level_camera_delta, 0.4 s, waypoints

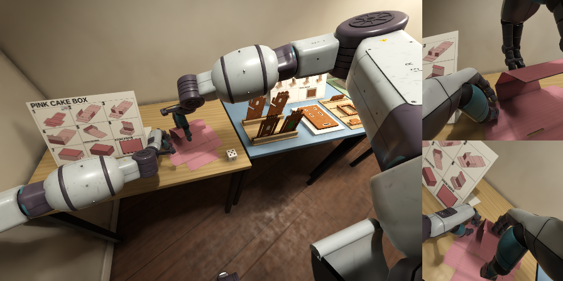R -124 508 496, 7 99 -12, -49 14 86, 94, tips 21 1 153, 30 115 154, 5 116 154. L -222 614 517, 23 83 51, 45 37 -81, 14, tips 22 -41 153, 30 -75 154, 6 -76 155. Base. Camera 642, 0 76 65, 100 0 0

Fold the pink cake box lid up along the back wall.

R522538460509500505499t500499500i499500500m501500501 L501507500500500501514t493514502i500500500m500500500 B500500500
